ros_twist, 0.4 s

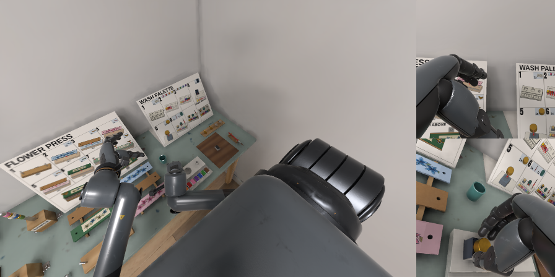R 425 -95 867, 2 0 -100, 93 -35 2, 26, tips 16 25 123, 25 64 124, 6 71 125, -13 42 57. L 549 -7 1073, 42 -64 -65, -91 -29 -30, 96, tips 17 13 122, 29 -106 123, 6 -107 125, -18 -107 121. Base. Camera 109 -46 1535, 48 -38 -79, -62 -78 0

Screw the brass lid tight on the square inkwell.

right_twist: {linear: {x: 0.037, y: -0.001, z: 0.082}, angular: {x: -0.13, y: -0.03, z: 0.38}}
right_gripper: {position: 0.049}
right_thumb: {thumb_x: 0.002, thumb_y: -0.014, thumb_z: 0.000}
right_index: {index_x: 0.001, index_y: 0.015, index_z: 0.000}
right_middle: {middle_x: 0.000, middle_y: 0.012, middle_z: 0.000}
right_ring: {ring_x: 0.000, ring_y: -0.002, ring_z: 0.012}
left_twist: {linear: {x: 0.000, y: 0.000, z: 0.000}, angular: {x: 0.00, y: 0.00, z: 0.00}}
left_gripper: {position: 0.096}
left_thumb: {thumb_x: 0.000, thumb_y: 0.000, thumb_z: 0.000}
left_index: {index_x: 0.000, index_y: 0.000, index_z: 0.000}
left_middle: {middle_x: 0.000, middle_y: 0.000, middle_z: 0.000}
left_ring: {ring_x: 0.000, ring_y: 0.000, ring_z: 0.000}
cmd_vel: {linear: {x: 0.000, y: 0.000}, angular: {z: -0.002}}
